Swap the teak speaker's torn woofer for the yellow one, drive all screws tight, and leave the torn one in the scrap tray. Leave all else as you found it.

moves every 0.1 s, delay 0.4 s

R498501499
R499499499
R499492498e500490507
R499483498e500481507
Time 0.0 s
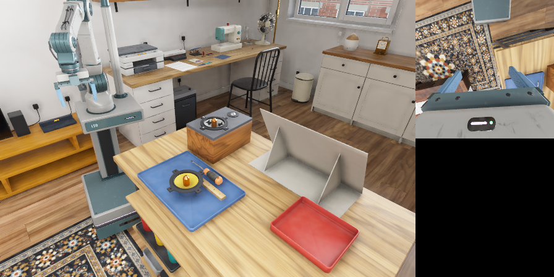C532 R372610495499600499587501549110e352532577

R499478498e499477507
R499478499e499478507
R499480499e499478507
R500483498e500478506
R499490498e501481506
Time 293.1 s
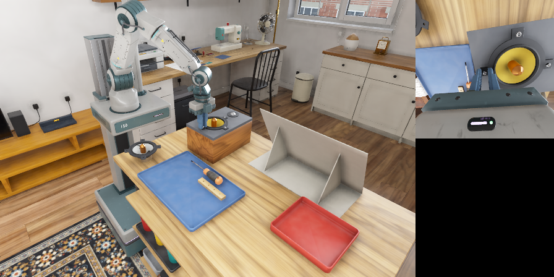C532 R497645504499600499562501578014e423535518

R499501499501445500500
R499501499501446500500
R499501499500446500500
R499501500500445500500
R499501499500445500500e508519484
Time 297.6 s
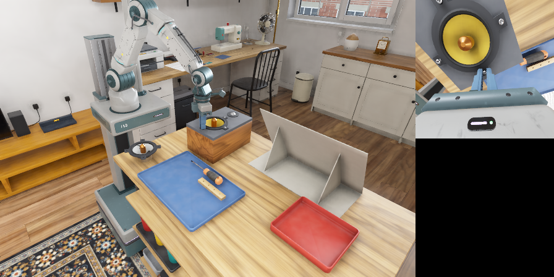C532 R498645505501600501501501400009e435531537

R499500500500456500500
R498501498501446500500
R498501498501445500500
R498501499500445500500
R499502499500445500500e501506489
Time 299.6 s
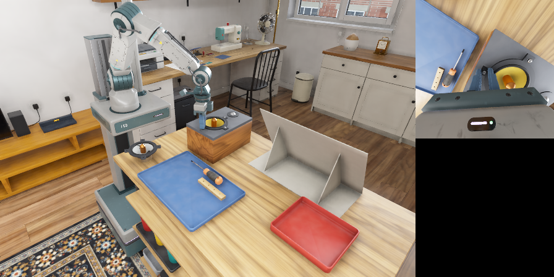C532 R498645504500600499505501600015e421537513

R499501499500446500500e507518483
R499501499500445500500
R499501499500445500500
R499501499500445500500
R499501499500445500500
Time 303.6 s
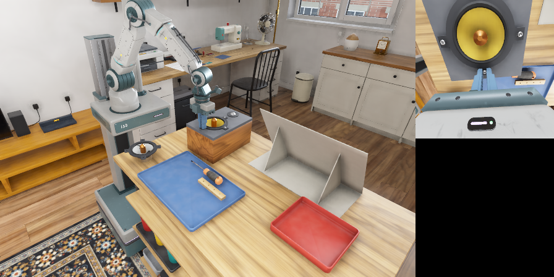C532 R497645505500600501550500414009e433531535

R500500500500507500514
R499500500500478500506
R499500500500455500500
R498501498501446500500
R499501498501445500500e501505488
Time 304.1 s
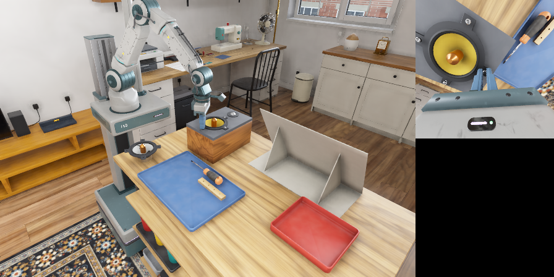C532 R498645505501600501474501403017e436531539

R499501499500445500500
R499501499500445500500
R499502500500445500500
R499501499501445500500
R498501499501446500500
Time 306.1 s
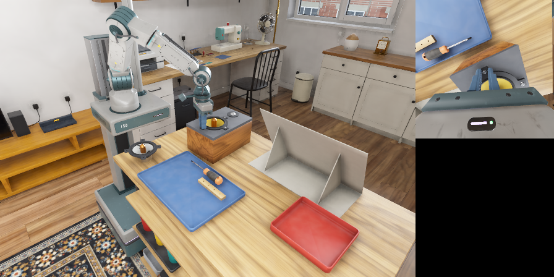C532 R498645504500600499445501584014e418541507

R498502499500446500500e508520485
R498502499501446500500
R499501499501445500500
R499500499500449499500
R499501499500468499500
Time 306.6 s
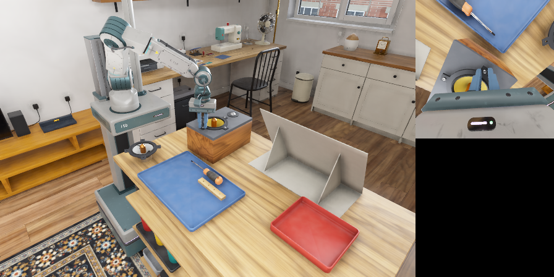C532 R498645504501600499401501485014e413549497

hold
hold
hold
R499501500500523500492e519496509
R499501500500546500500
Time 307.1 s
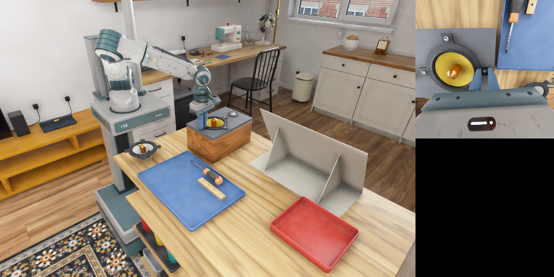C532 R498645505501600500434501425014e411556491

R499500500500555500500
R499500500501555500500
R499500500501555500497e522487520
R499500500500555500500
R498500500500555501500
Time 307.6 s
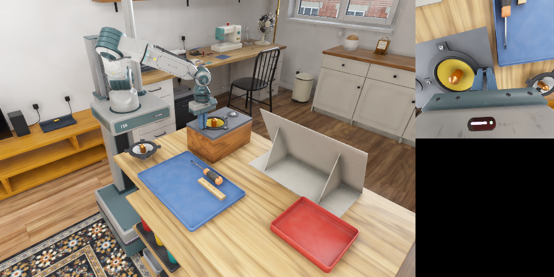C532 R498645504501600500408501460008e413550496

R498500500500554501500
R498500500500554500500e522492521
R498500500500555500500
R498500500501555500500
R498500500501555500500
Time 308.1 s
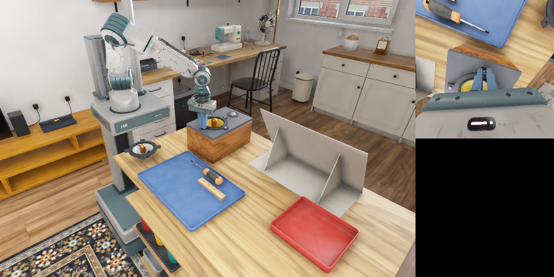C532 R498645504500600499426501568008e417542506

R498500500501554501500
R498500500501554501500
R498500500500555500500e520497519
R498500501500555500500
R498499501501555501500
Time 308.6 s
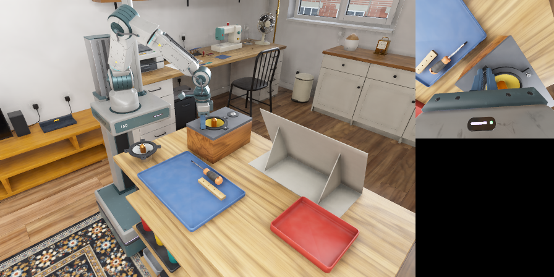C532 R498645503500600499511501599008e422536515

R498499501501554501500
R498499501500554500500
R499499501500555500500
R499499500501555500500e517501516
R498500499500478500500
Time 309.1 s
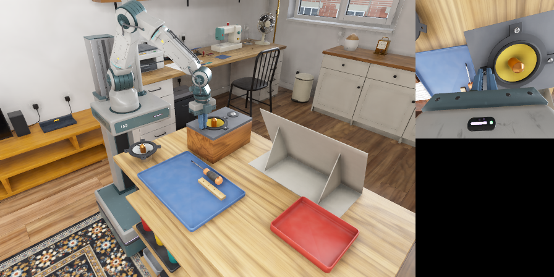C532 R497645504499600500592501540008e427533524

hold
hold
R499501499
hold
R499501499500500500507
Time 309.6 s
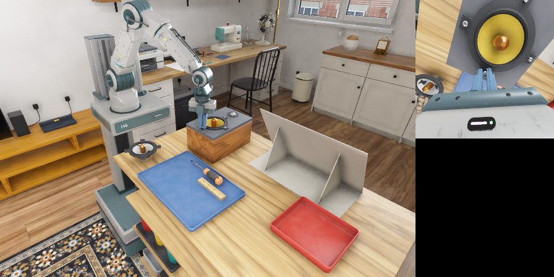C532 R497645504499600500600501500008e428532526

hold
hold
hold
R498499500500495500500
R498496502500485500500
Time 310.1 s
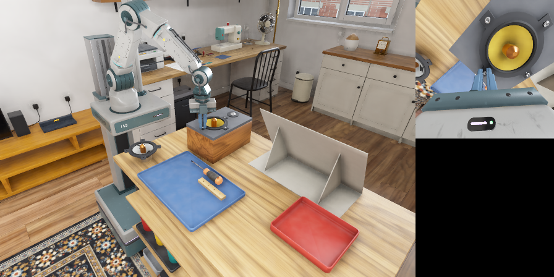C532 R497645504499600500600501509015e428532526

R498494503500472500500
R498494503501460500500
R499495505501454500500
R499497507500452500500
R499499511500451500500
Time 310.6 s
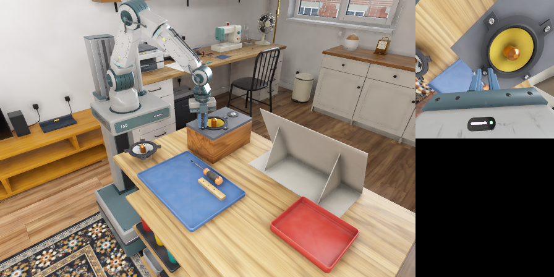C532 R497644505499600499597501525015e426532526

R499500513500451500500
R499500514500451500500e507508492
R499500516501451500500
R499500515501451500500
R499500514500451500500
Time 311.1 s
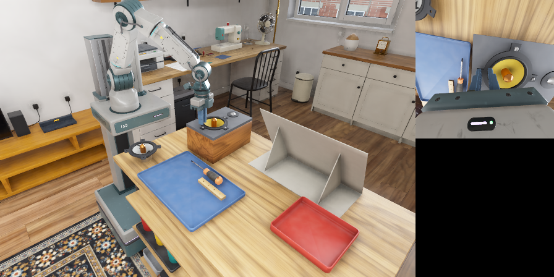C532 R497641509500600499542501591015e422532522

R499500513500451500500
R499501512500451500500e512513488
R499502512500451500500e513515486
R499502511500451500500
R499501510500452500500
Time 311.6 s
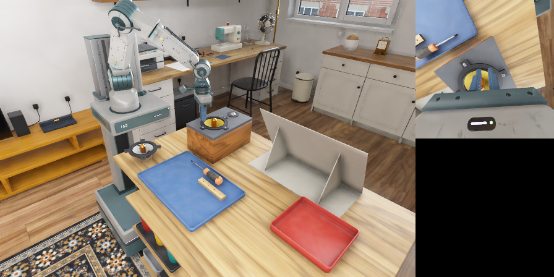C532 R498641519500600499444501583015e419534516

R499500509500452500500
R499501508500451500500
R499502507501451500500e517521485
R499503505501451500500e517523484
R499504503500451500500e518523486
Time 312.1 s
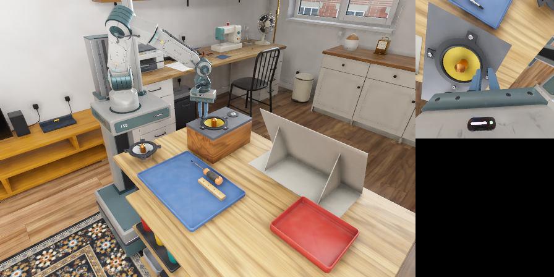C532 R499641526501600499400501504015e417540508

R499504503500457500500e519521490
R499505502500467500500e520517494
R498504501500479500500
R499502500500491500500
hold
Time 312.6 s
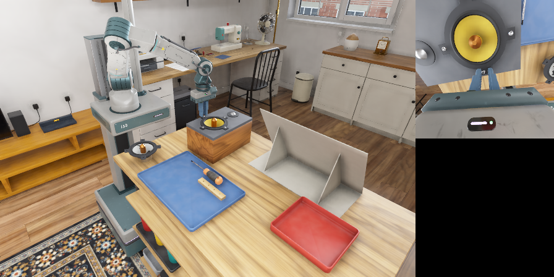C532 R499642529501600500430501429015e417550498

hold
hold
R498503499
R499506499501504499500
R499505499501523499500
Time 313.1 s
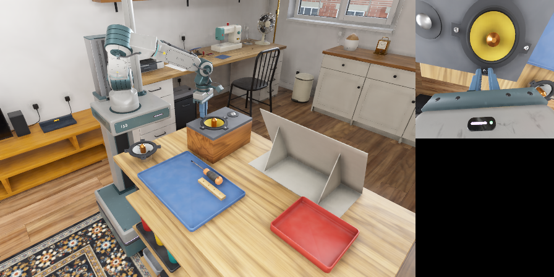C532 R499643530501600500451501413015e418552496

R499502499500544500493
R499500499500553500500e521485524
R499499499500555500500
R499500499500555500500
R498500499500555500497
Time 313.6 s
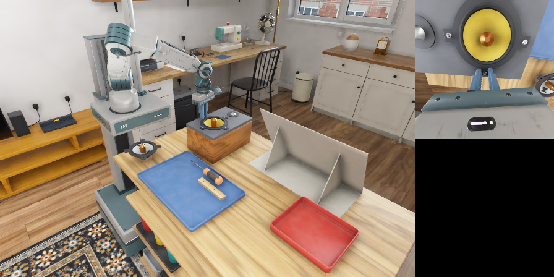C532 R499645530501600500424501435009e418548500

R498499499500555500505e520490524
R498499499501554500500
R498499498501554500500
R498499498500555501500
R498499498500555501500
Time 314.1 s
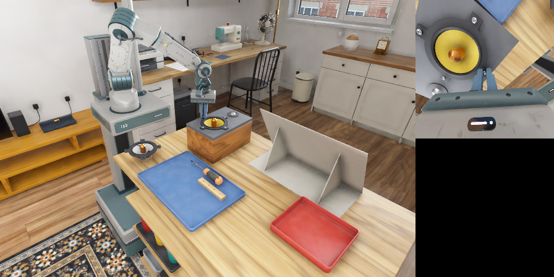C532 R499645529501600499406502533008e421539511

R498499499500555500500
R498499499500555500500
R498499499501554501500e519499519
R498499499501554501500
R498500499500555500500
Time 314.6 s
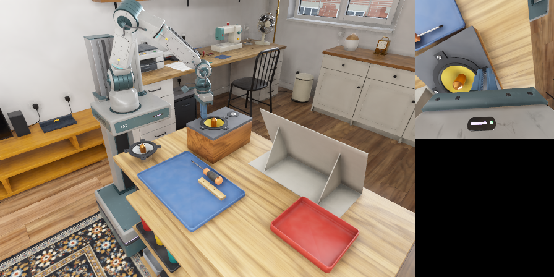C532 R499645529501600499481501598008e424532523

R498499500500555500500
R498499500500554500500
R498499500501554500500e516502516
R498499500501555500500
R499499500501555500500
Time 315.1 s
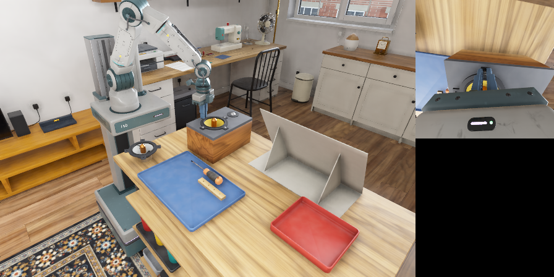C532 R498645529499600500575501566008e427529533

R499499500500554500500
R499499499500554500500
R499500499501554500500
R499500499501555500500e515504514
R499499499500555500500
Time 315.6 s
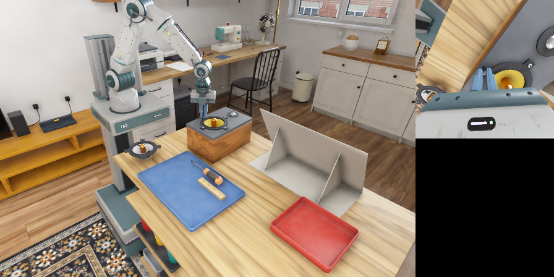C532 R498645530500600501591501459008e430527541

R499499499500555500500
R499499500500551500500
R499499500500531500500
R499499499500507500514
R499499499500478500506
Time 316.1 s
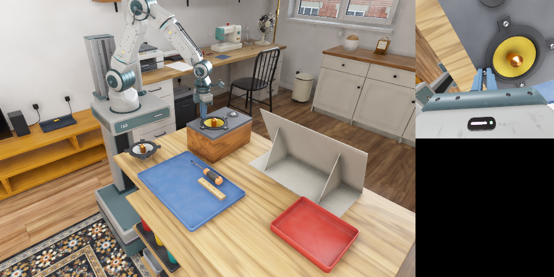C532 R498645530501600501510501401008e432527548

R498500499500455500500
R498502499501446500500e506506488
R499501499501445500500
R499501498500445500500
R499501499500445500500
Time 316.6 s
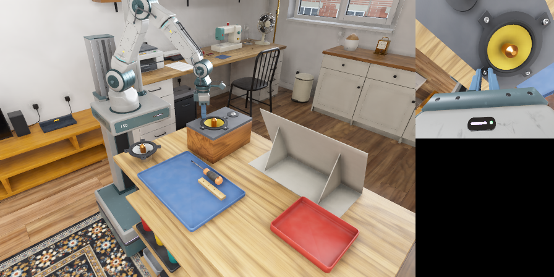C532 R498645530501600501526501404014e432526548

R499501499500446500500
R499501498500446500500
R498501498500445500500e507508486
R499501498501445500500
R498500498501445500500
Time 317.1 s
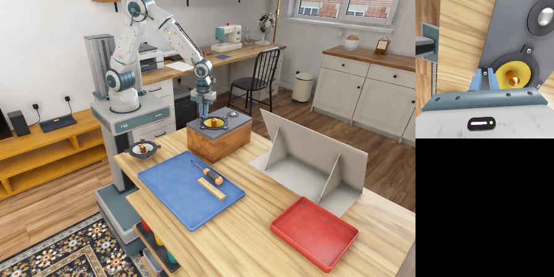C532 R498645530499600501597501474014e429527541

R499500499500445500500
R499501500500445499500
R499501499500446500500
R498500498500446500500e508512482
R499500499500445500500
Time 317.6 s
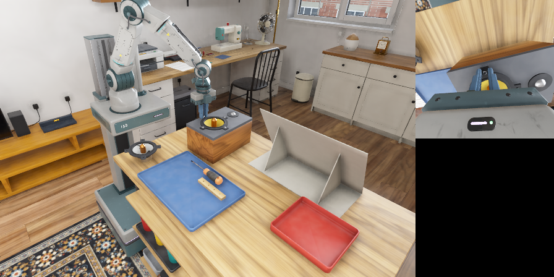C532 R498645529499600500571501571014e427529532

R499501499500445500500
R499501499500445500500
R498501499500446500500
R498501498500446500500e510518480
R499501499500445500500
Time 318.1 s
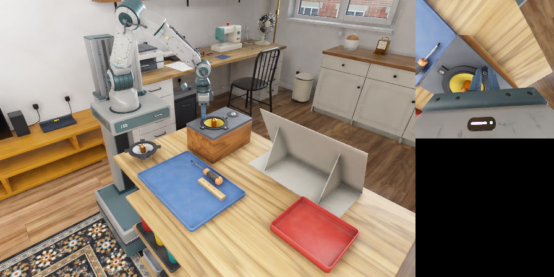C532 R499645529500600499475501597014e424532522

R499501499501445500500
R498500499500446500500
R498500499500446500500
R499501499500445500500e514524481
R500501498500445500500
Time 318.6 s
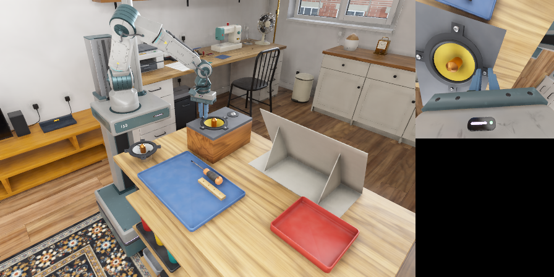C532 R499645529501600499404501527014e421539510

R499501498500445500500
R498501500501449500500
R498501500501469500500
R499501499500489499500
hold
